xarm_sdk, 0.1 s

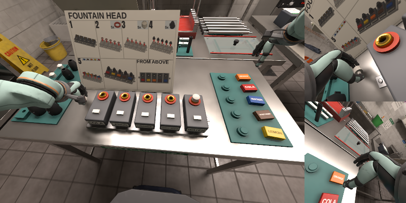R 678 -370 116, 0 0 -100, 96 -26 0, 59, tips 13 3 105, 18 75 105, 4 75 105. L 491 321 36, 6 6 -100, -97 -25 -7, 26, tips 14 -19 104, 18 -56 105, 3 -59 106. Base. Head 5 37. Camera 227 8 403, 59 7 -81, 9 -100 -3
right.set_servo_cartesian([678.2, -370.2, 115.8, 179.9, 0.1, 74.6])
right.set_gripper_position(624)
right.move_thumb(12.7, 3.3, 104.8)
right.move_index(18.1, 75.1, 105.5)
right.move_middle(3.8, 75.0, 105.3)
left.set_servo_cartesian([490.5, 320.7, 35.5, -175.8, 2.5, -75.3])
left.set_gripper_position(274)
left.move_thumb(13.5, -18.8, 104.2)
left.move_index(18.0, -56.1, 105.3)
left.move_middle(3.2, -58.6, 105.6)
base.move(0.0, 0.0, 0.0)
head.move(5.2, 37.1)

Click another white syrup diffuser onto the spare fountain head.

right.set_servo_cartesian([678.1, -370.0, 116.0, 179.9, 0.2, 74.6])
right.set_gripper_position(625)
right.move_thumb(12.8, 3.0, 104.7)
right.move_index(18.0, 75.3, 105.5)
right.move_middle(3.8, 74.9, 105.3)
left.set_servo_cartesian([483.1, 325.4, 35.5, -176.2, 3.0, -62.1])
left.set_gripper_position(119)
left.move_thumb(13.5, -28.2, 102.3)
left.move_index(17.6, -51.7, 104.1)
left.move_middle(3.7, -54.5, 103.8)
base.move(0.1, -0.2, 0.0)
